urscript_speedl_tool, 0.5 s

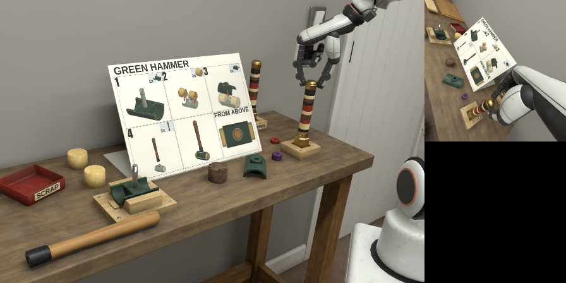R 304 335 1227, 0 100 0, -95 0 31, 14, tips 17 39 177, 23 87 178, 9 63 99, -14 58 89, -30 57 80. Base. Camera 561, 3 41 91, 100 -7 0

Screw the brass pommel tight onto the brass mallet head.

speedl(in_tool([0.000, 0.000, 0.000, 0.00, 0.00, 0.00]), a=5)
rq_move(224)
set_thumb([-0.036, -0.010, 0.002])
set_index([0.028, 0.009, 0.002])
set_middle([0.000, 0.000, 0.000])
set_ring([0.000, 0.000, 0.000])
set_little([0.000, 0.000, 0.000])
set_base([0.000, 0.000, 0.000])
